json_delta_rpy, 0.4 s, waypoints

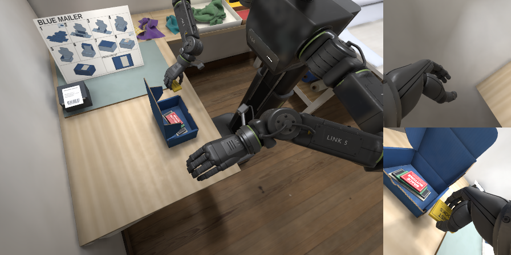R 427 -143 905, 0 0 -100, 98 18 1, 40, tips 13 12 104, 18 65 105, 3 66 105, -10 65 102, -23 61 92. L 565 322 1173, 51 0 -86, -86 0 -51, 31, tips 13 -18 104, 18 -62 105, 3 -61 105, -11 -62 102, -23 -63 92. Base. Camera 673 421 1597, -28 -40 -87, -90 42 9

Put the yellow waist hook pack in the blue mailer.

{"right": {"position": {"x": 40.3, "y": 141.1, "z": -10.2}, "rotation": {"roll": 0.0, "pitch": 0.0, "yaw": 2.0}, "grip": 0.32, "thumb": {"thumb_x": 0.9, "thumb_y": 18.8, "thumb_z": -3.2}, "index": {"index_x": -0.4, "index_y": -11.9, "index_z": -2.0}, "middle": {"middle_x": 0.0, "middle_y": -3.5, "middle_z": -0.7}, "ring": {"ring_x": -0.3, "ring_y": -2.6, "ring_z": -0.4}, "little": {"little_x": 0.0, "little_y": -0.1, "little_z": 0.0}}, "left": {"position": {"x": 0.1, "y": 1.1, "z": -0.4}, "rotation": {"roll": 0.0, "pitch": 0.0, "yaw": -0.1}, "thumb": {"thumb_x": 0.1, "thumb_y": 0.3, "thumb_z": 0.2}, "index": {"index_x": 0.0, "index_y": 0.1, "index_z": 0.0}, "middle": {"middle_x": 0.0, "middle_y": -0.6, "middle_z": -0.2}, "ring": {"ring_x": 0.0, "ring_y": -0.1, "ring_z": 0.0}, "little": {"little_x": -0.1, "little_y": 0.0, "little_z": 0.0}}, "base": {"forward": 0.0, "left": 0.1, "turn_left": 0.0}}
